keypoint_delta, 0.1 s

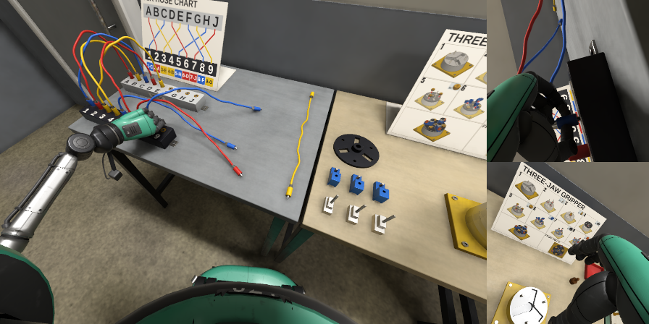R 519 52 127, 0 100 1, 58 -1 82, 96, tips 15 -12 123, 21 106 124, 4 106 125, -13 107 122, -28 104 102. L -304 419 464, -12 43 89, -98 9 -17, 2, tips 14 -34 106, 18 -56 109, 6 -46 62, -10 -43 56, -22 -42 51. Base. Head 5 48. Camera 474, -1 82 58, 100 1 0

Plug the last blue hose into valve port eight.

R498499503500501499500501499 L495511501505502500496503498t506479485i506525481m500500500r500501500l500500500 B500500500 E500500
